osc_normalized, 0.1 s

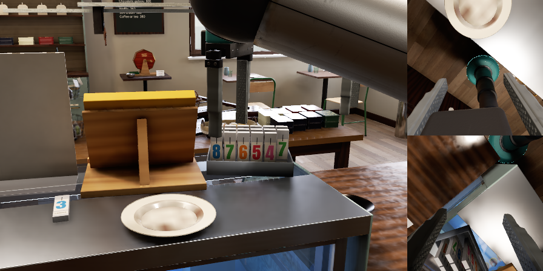R 285 -281 183, 0 0 -100, 0 100 0, 80. L 398 49 205, 0 0 -100, 0 -100 0, 80. Camera 128 611 360, 47 -84 -27, -87 -49 0

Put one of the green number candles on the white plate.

[0.000, -0.001, 0.000, 0.000, 0.000, 0.000, 0.00, -0.001, 0.000, 0.000, 0.000, 0.001, 0.001, -1.00]
